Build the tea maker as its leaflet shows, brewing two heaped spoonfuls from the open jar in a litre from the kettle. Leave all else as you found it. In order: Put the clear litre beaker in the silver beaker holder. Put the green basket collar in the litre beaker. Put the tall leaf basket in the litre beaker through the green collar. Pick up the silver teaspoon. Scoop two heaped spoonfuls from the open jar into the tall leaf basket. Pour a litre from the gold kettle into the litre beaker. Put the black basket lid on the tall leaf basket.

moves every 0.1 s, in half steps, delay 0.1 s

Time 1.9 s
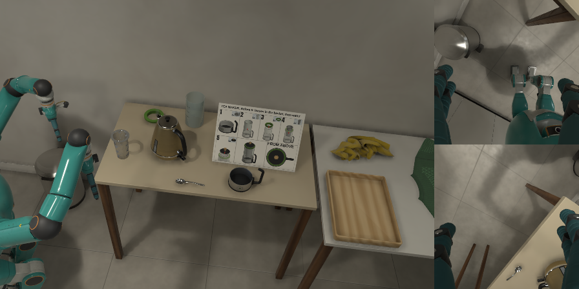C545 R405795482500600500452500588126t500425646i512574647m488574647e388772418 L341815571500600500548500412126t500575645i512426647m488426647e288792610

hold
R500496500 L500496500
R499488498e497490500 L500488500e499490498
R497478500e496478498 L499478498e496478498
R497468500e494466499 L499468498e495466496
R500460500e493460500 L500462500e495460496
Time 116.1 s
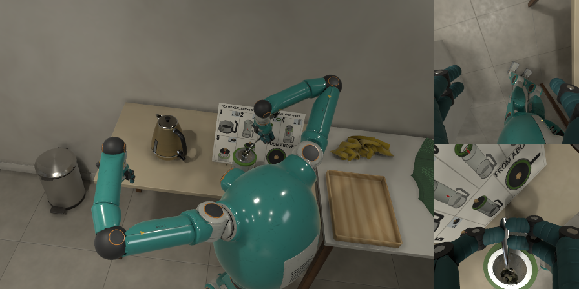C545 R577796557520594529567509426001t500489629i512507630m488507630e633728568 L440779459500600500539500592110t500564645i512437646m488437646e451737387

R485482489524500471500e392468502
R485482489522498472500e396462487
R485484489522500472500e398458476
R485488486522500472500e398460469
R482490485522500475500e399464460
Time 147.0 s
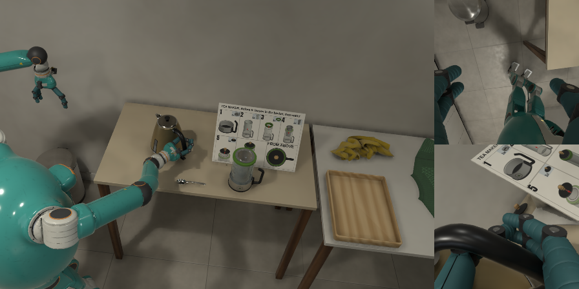C545 R495829577569500572555565448000t500503641i512503644m488507644e453793469 L344779575500600500596500472110t500564645i512437646m488437646e273737556

R502478503509502509500
R503472500510502510500
R503462500
R503454500
R499450498510502518500
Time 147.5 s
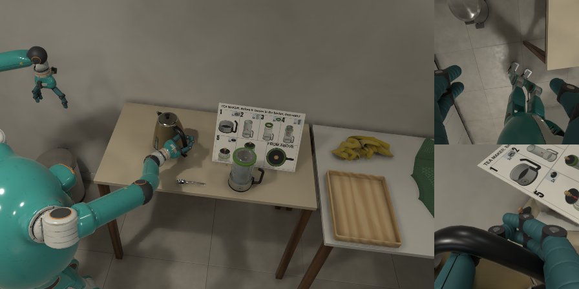C545 R495824577570498572556565448000t500503641i512503644m488508644e454791469 L344778575500600500596500472110t500564645i512437646m488437646e273737556

R496454498510500522500
R496468498512498521500
R499484498
R500494500509500516500
hold
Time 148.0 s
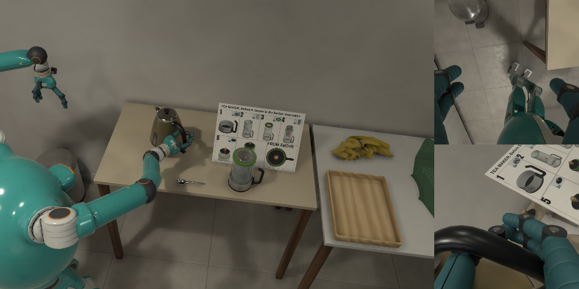C545 R495818577569499572553568449000t500503641i512503644m488508644e458787467 L344779575500600500596500472110t500564645i512437646m488437646e273737556

R500490500510500518500
R497490500
R498490497510500518500
hold
hold
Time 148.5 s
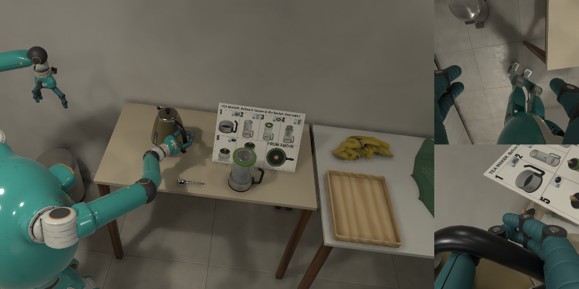C545 R495818577569500572552569450000t500503641i512503644m488508644e458787467 L344779575500600500596500472110t500564645i512437646m488437646e273737556

R498490501
R498490501510500518500
R501484494
R509472484e524478488
R519458475509496516500e539466473
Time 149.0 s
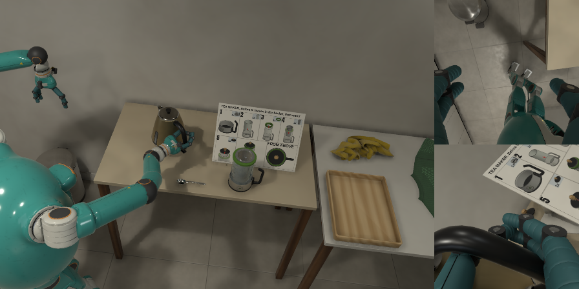C545 R496817576570500572551570450000t500504641i512503644m488508644e459786466 L344779575500600500596500472110t500564645i512437646m488437646e273737556

R525444466509490516500e556458454
R532436458510486515500e561452440
R535432456510482515500e561450433
R534434457508478514500
R532434458508478514500
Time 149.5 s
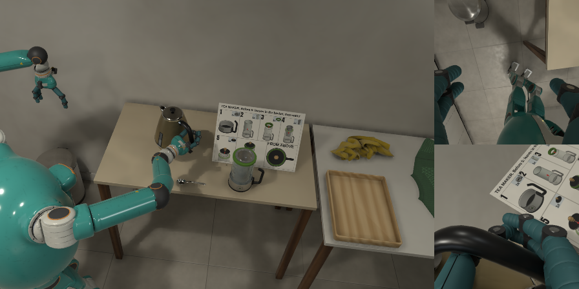C545 R504805567561500579557569456000t500504641i512503644m488508644e471776454 L344779575500600499596500472110t500564645i512437646m488437646e273737556

R532434455509478516500
R532432451509480516500
R535432449508480514500
R536432450506480515500
R539434451507480517500
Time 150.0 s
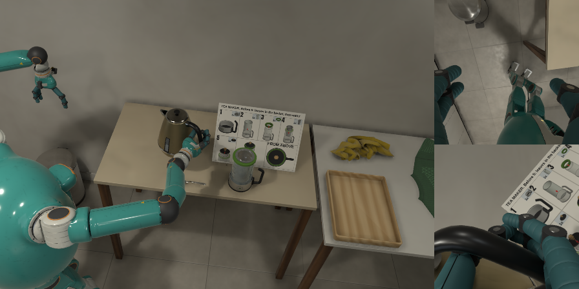C545 R512791555544499590566568468000t500504641i512503644m488508644e481766434 L344779575500600500596500472110t500564645i512437646m488437646e273737556

R537434455507482517500
R537432455507482517500
R535428459505482518500
R533430460505486518500
R533434463504488517500
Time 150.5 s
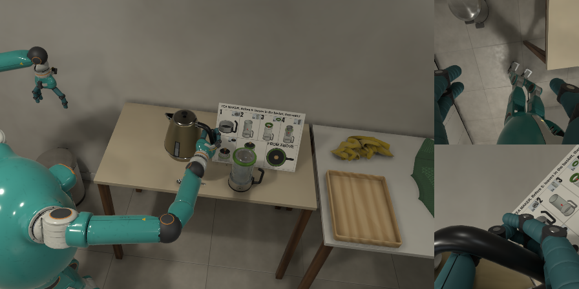C545 R522777543528499596571568480000t500504641i512503644m488509644e484766417 L344779575500600500596500472110t500564645i512437646m488437646e273737556

R532440465504490517500
R525446470
R514452478
R505462489505498518500
hold
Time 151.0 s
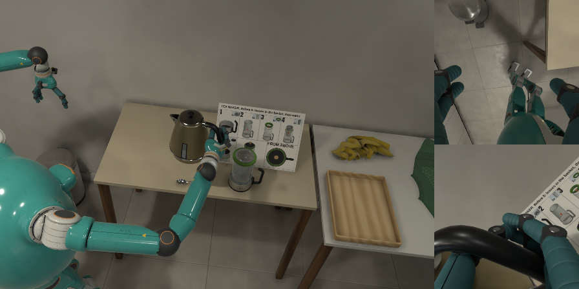C545 R528768535523499597572568484000t500504641i512503644m488509644e483777411 L344779575500600500596500472110t500564645i512437646m488437646e273737556

hold
hold
hold
R500484497 B501498500
B503495501
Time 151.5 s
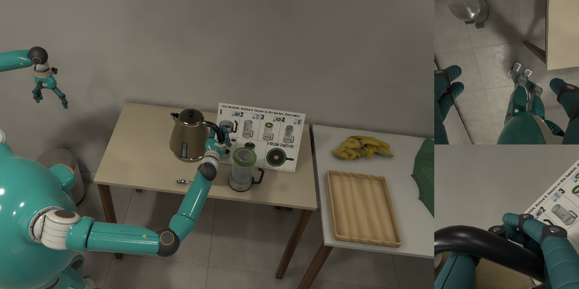C545 R528767536522498597571568485000t500504641i512503644m488509644e483778411 L344779575500600500596500472110t500564645i512437646m488437646e273737556

B505491502
B507488502
R505490497 B509485502
B511482503
R500488500497500517500 B513480504
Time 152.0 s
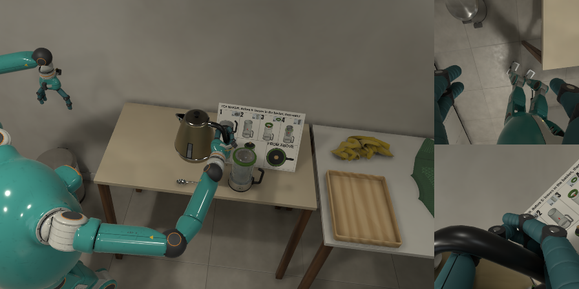C545 R534767535522498598572568485000t500504641i512503644m488509644e489778411 L350779573500600500596500473110t500564645i512437646m488437646e278737554

B514477505
B516474505
R500488497498500518500 B517472505
B518470506
B519468506
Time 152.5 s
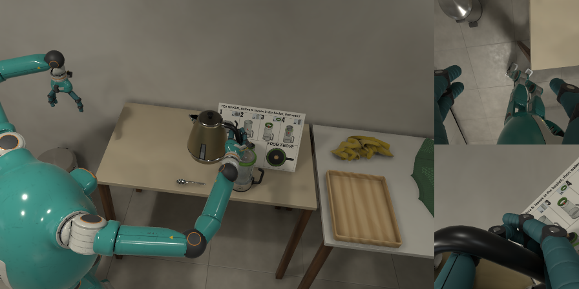C545 R548768535521501598572568485000t500504641i512503644m488509644e505775410 L363779570500600500597500474110t500564645i512437646m488437646e291737550

R500486497500498517500 B520467506
B522465506
B523463507
B523462507
B523462508
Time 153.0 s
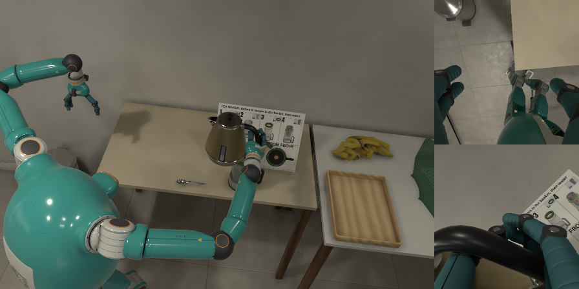C545 R568768536518501598572568487000t500504641i512503644m488509644e527775409 L382779566500600500597500477110t500564645i512437646m488437646e310737544

B524461508
R496484498498500518500 B524460507
B524460507
B524461507
R502486499 B524461508
